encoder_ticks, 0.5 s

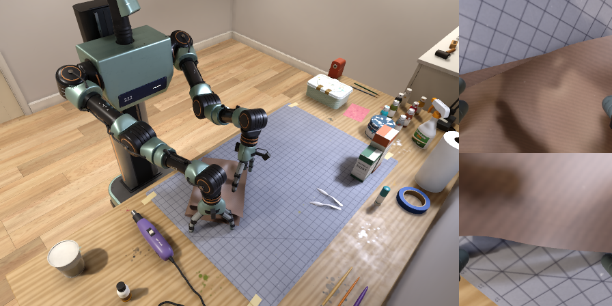R joints 66 -10 32 -7 -96 -46, 695 -138 16, 4 -3 -100, 58 82 0, 122, tips 0 -70 145, 12 69 147, -12 69 146. L joints 59 -16 59 3 -112 127, 656 44 100, 7 -22 -97, 37 -90 23, 124, tips 0 71 146, 12 -70 147, -12 -70 147. Torso joints 551. Camera 1114 -515 916, -49 52 -70, 70 71 4
2798,1931,2414,1973,955,1521,122,0,-70,145,12,69,147,-12,69,146,2720,1863,2716,2084,778,3493,124,0,71,146,12,-70,147,-12,-70,147,551

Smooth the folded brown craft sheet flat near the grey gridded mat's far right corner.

2803,1929,2394,1966,959,1521,120,0,-71,145,12,65,148,-12,69,146,2627,1874,2824,2214,833,3556,124,0,71,146,12,-70,146,-12,-69,147,551
